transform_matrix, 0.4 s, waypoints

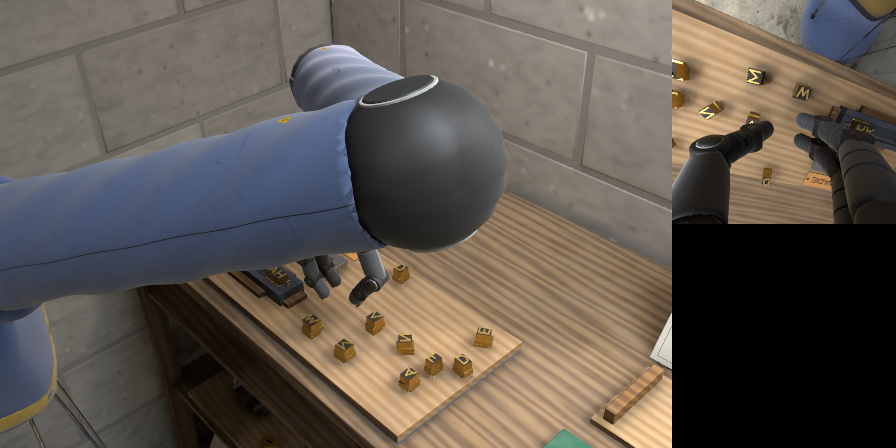R 591 -174 90, -1 10 -100, -50 86 9, 27, tips 0 -25 176, 15 24 178, -15 25 179. Camera 226 -997 829, 33 75 -57, 90 -44 -6
matrix: -0.868 -0.496 -0.011 0.591 -0.495 0.863 0.098 -0.174 -0.039 0.090 -0.995 0.090; gripper: 0.027; thumb: 0.000 -0.025 0.176; index: 0.015 0.024 0.178; middle: -0.015 0.025 0.179

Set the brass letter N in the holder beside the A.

matrix: -0.429 -0.902 -0.049 0.620 -0.903 0.426 0.063 -0.238 -0.036 0.071 -0.997 0.090; thumb: 0.000 -0.024 0.176; index: 0.015 0.025 0.178
